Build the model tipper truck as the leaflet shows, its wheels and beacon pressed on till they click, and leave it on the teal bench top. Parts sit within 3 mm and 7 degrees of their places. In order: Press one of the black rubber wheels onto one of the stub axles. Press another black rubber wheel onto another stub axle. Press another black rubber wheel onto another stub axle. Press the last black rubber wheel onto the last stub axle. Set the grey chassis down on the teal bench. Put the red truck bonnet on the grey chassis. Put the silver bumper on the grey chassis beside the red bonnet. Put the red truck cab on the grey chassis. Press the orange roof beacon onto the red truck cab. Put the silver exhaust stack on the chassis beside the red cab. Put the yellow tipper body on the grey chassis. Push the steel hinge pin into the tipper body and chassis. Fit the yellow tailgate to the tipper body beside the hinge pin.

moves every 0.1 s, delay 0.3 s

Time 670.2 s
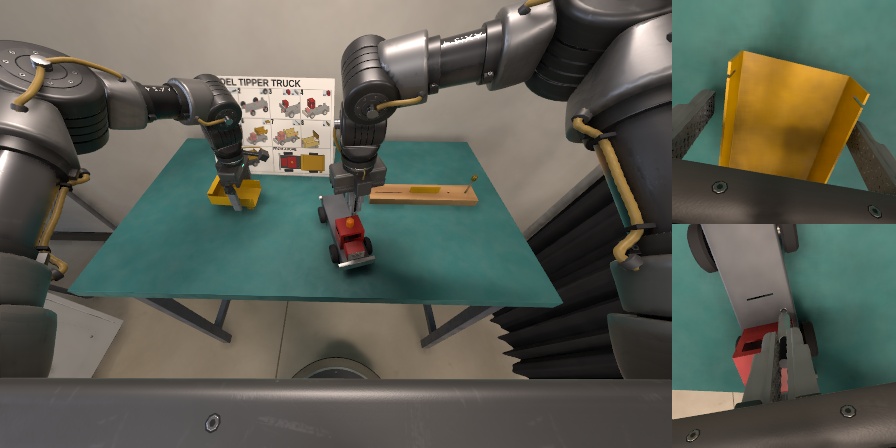C552 R513605343500600500596500527007e568515324 L429627377492600500498500400110e410534325 E500552

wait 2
L500499500500500500460
R500500501 L500499500500500500460
L500500500500500500460
hold
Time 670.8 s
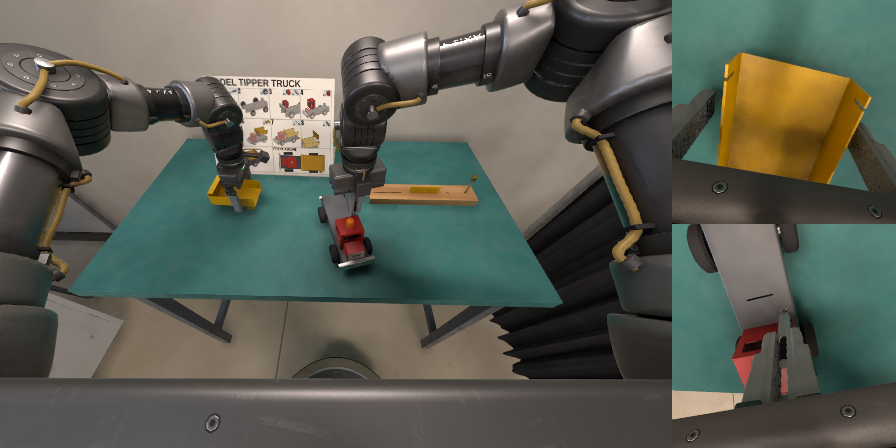C552 R513605343500600500596500527007e568515324 L429628377492600500498500400110e410534325 E500552

L500500500
hold
hold
L500500500500500500460
L500500500500500500460
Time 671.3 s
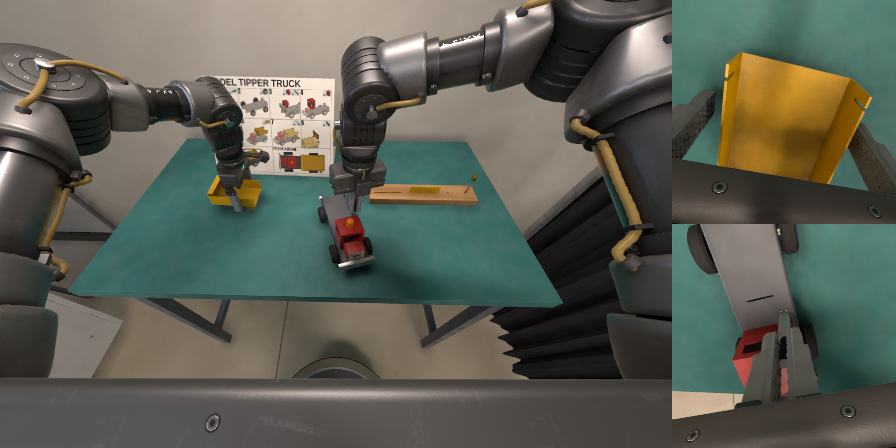C552 R513605343500600500596500527007e568515324 L429628377492600500498500400110e410534325 E500552

L500500500500500500490
R500501500 L500500499500501500490
L500500499500501500490
hold
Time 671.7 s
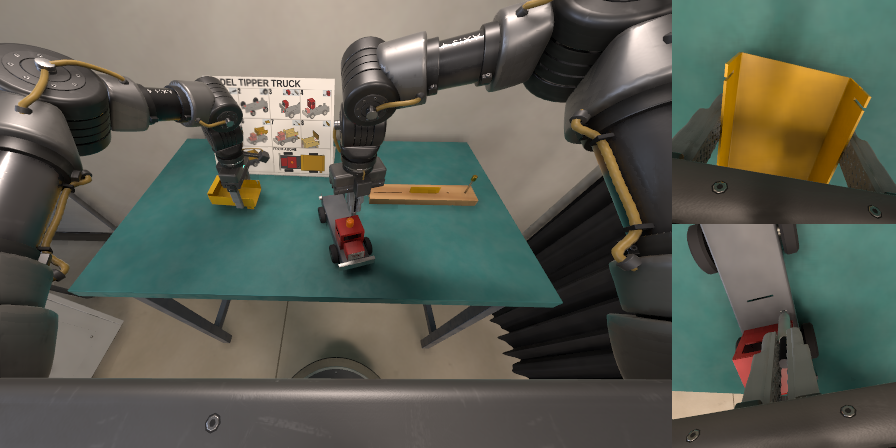C552 R513605343500600500596500527007e568515324 L429628377492600500498500400083e410534325 E500552

R500501499
hold
hold
R500500500
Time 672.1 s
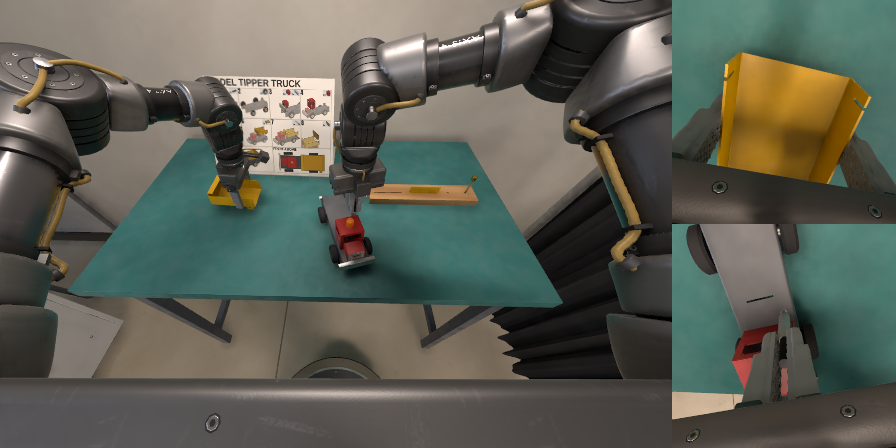C552 R513605343500600500596500527007e568515324 L429628377492600500497500400083e410534325 E500552

hold
R500501500
hold
R501501500
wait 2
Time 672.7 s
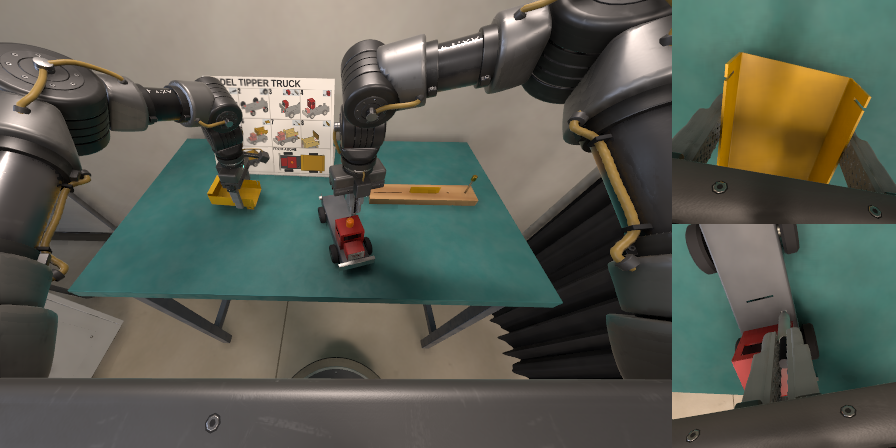C552 R513606343500600500596500527007e568515324 L429628377492600500497500400083e410534325 E500552

R500500500500500499500
hold
hold
R500501500
